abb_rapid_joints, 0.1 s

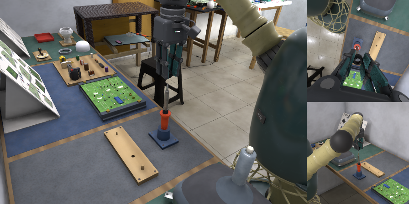R joints 138 30 72 116 -50 -81 -44, 537 7 279, 1 0 -100, 87 50 0, 24. Torso joints 430. Camera 613 614 567, -5 -83 -55, -100 4 4
MoveAbsJ [137.9,29.7,72.0,115.5,-49.7,-81.4,-43.9], vmax, fine, tool0;
g_MoveTo 24.1;
Set_torso [429.7];

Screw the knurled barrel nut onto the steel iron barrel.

MoveAbsJ [137.1,29.8,71.2,117.1,-50.9,-79.7,-43.0], vmax, fine, tool0;
g_MoveTo 1.0;
